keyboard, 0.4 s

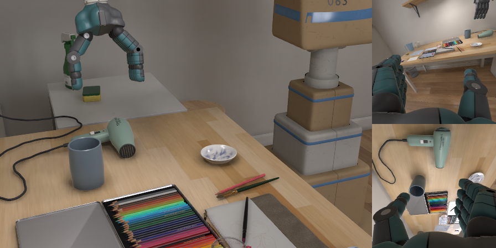R -204 340 1121, 12 97 -23, 95 -4 31, 126, tips 0 -79 181, 43 73 184, 14 73 184, -14 73 184, -43 73 184. L 759 381 1071, -82 15 -56, -51 27 82, 156, tips 0 97 180, 43 -93 183, 14 -93 183, -14 -93 183, -43 -93 183. Camera 588, -1 39 92, 100 1 0

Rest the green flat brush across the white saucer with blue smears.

R> d30 f17 s60 k15 e2 l7 x33 thumb 0 12 0 index 0 -14 0 middle 0 -14 0 ring 0 -14 0 little 0 -14 0
